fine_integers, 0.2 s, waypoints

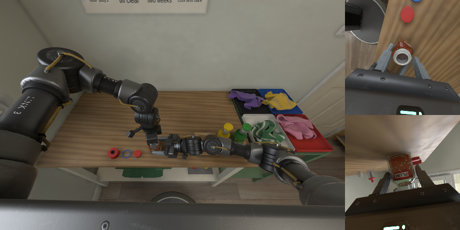R 411 89 48, 17 88 -44, -98 19 0, 67. L 413 101 101, 0 0 -100, 98 22 0, 57. Base. Camera 125 1 679, 62 1 -79, 2 -100 0
41106,8852,4786,-13581,16452,8485,6699,41346,10121,10076,-19593,-24541,80,5729,0,0,0

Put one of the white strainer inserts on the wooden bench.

41106,8847,4791,-13585,16460,8472,7295,41356,10127,10094,-19595,-24535,82,4320,6,0,1
